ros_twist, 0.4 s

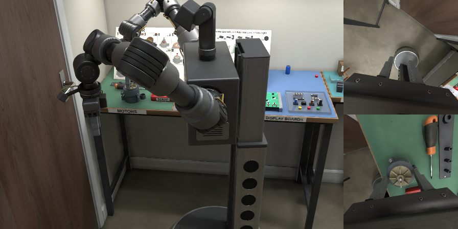R 403 -456 94, 6 -1 -100, -20 -98 0, 69. L 428 280 302, 0 0 -100, 13 -99 0, 39. Base. Camera 165 1321 962, 2 -86 -51, -100 1 -4

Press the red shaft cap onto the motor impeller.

right_twist: {linear: {x: -0.030, y: -0.047, z: 0.131}, angular: {x: 0.01, y: 0.03, z: -0.10}}
right_gripper: {position: 0.069}
left_twist: {linear: {x: 0.000, y: 0.000, z: 0.000}, angular: {x: 0.00, y: 0.00, z: 0.00}}
left_gripper: {position: 0.039}
cmd_vel: {linear: {x: 0.000, y: 0.000}, angular: {z: 0.000}}
